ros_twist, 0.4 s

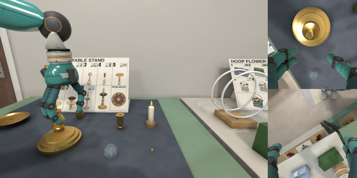R 423 -302 313, 0 0 -100, 0 100 0, 126, tips 0 -75 146, 12 74 147, -12 74 147. L 382 396 122, 0 -1 -100, 100 10 0, 62, tips 0 40 146, 12 -39 146, -12 -39 146. Base. Camera 188 49 290, 82 50 -26, 52 -85 0

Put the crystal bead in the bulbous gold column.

right_twist: {linear: {x: 0.000, y: 0.000, z: 0.000}, angular: {x: 0.00, y: 0.00, z: 0.00}}
right_gripper: {position: 0.126}
right_thumb: {thumb_x: 0.000, thumb_y: 0.000, thumb_z: 0.000}
right_index: {index_x: 0.000, index_y: 0.000, index_z: 0.000}
right_middle: {middle_x: 0.000, middle_y: 0.000, middle_z: 0.000}
left_twist: {linear: {x: 0.049, y: -0.229, z: -0.049}, angular: {x: 0.01, y: 0.00, z: -0.07}}
left_gripper: {position: 0.063}
left_thumb: {thumb_x: 0.000, thumb_y: 0.000, thumb_z: 0.000}
left_index: {index_x: 0.000, index_y: 0.000, index_z: 0.000}
left_middle: {middle_x: 0.000, middle_y: 0.000, middle_z: 0.000}
cmd_vel: {linear: {x: 0.000, y: 0.000}, angular: {z: 0.000}}
